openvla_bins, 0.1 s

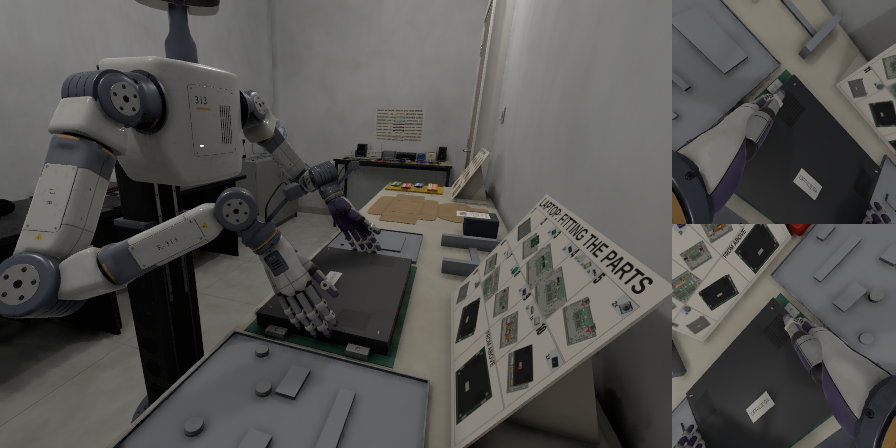R -28 113 657, 52 33 79, 29 80 -52, 30, tips 55 104 75, 27 143 97, 5 153 102, -18 146 97, -40 123 85. L 49 48 871, 2 76 -65, -68 -46 -56, 29, tips 56 -104 74, 27 -143 97, 5 -153 102, -17 -145 98, -40 -123 85. Base. Camera 380, 3 -95 -30

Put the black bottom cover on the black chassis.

128 128 128 128 128 128 39 128 128 128 128 128 128 128 128 129 128 127 129 128 128 128 128 128 128 128 128 128 38 128 128 128 128 128 128 128 128 128 128 128 128 128 128 128 128 128 128
